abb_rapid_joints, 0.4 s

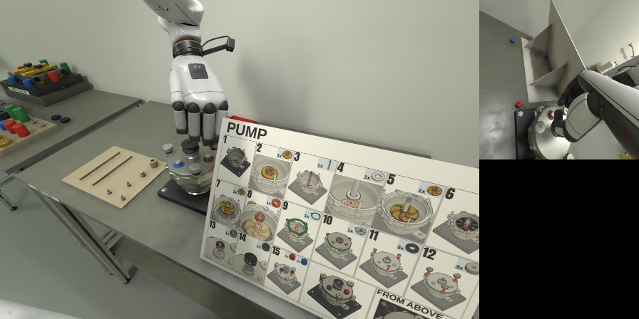R joints -1 35 85 -57 122 105, 542 -52 1019, -12 9 -99, -82 -56 5, 2, tips 24 50 155, 25 83 157, 9 62 105, -14 57 93, -30 56 84. Torso joints 586. Camera 136 -216 1321, 76 17 -63, 18 -98 -5
MoveAbsJ [-1.5,35.0,84.7,-56.6,121.9,105.4], vmax, fine, tool0;
g_MoveTo 1.5;
Set_thumb [24.0,49.7,154.6];
Set_index [25.4,83.2,156.8];
Set_middle [8.6,61.8,105.5];
Set_ring [-13.7,57.4,93.3];
Set_little [-30.2,55.8,84.5];
Set_torso [585.7];

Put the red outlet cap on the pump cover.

MoveAbsJ [3.8,41.0,74.2,-59.3,132.0,99.6], vmax, fine, tool0;
g_MoveTo 7.0;
Set_thumb [24.2,46.7,154.5];
Set_index [24.3,87.7,156.8];
Set_middle [8.5,62.3,105.0];
Set_ring [-13.8,57.4,93.4];
Set_little [-29.6,55.8,83.8];
